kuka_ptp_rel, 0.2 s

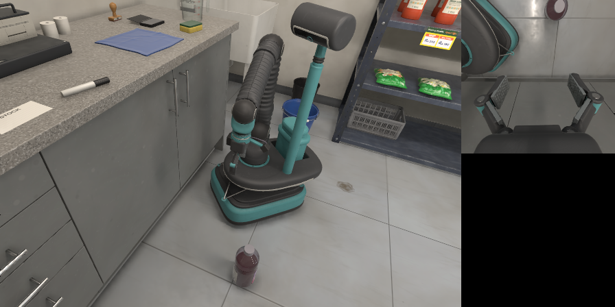R joints -51 -2 112 0 70 93, 315 307 606, 0 -1 -100, 68 74 -1, 96. Torso joints 55. Camera 670 983 1284, -33 -70 -63, -92 37 7

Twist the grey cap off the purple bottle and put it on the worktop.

PTP_REL {A1 -3.30, A2 4.11, A3 0.35, A4 0.02, A5 -4.42, A6 8.81}
